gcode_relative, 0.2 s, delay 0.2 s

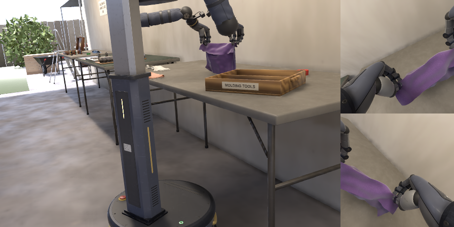R 580 -92 987, 13 6 -99, 99 -9 12, 0, tips 16 43 123, 22 57 126, 4 56 125, -12 50 121, -27 52 109. L 598 102 987, 12 -8 -99, -99 9 -12, 0, tips 17 -43 122, 22 -57 125, 4 -53 124, -13 -51 122, -28 -53 109. Base. Camera -1029 -1042 1086, 72 65 -25, 65 -75 -8

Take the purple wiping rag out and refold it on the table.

T1 G91 G1 X-11.8 Y0.9 Z-10.0 A0.1 B0.6 C0.0 S0.0
T2 G91 G1 X-11.4 Y0.8 Z-9.9 A-0.1 B0.3 C0.0 S0.3
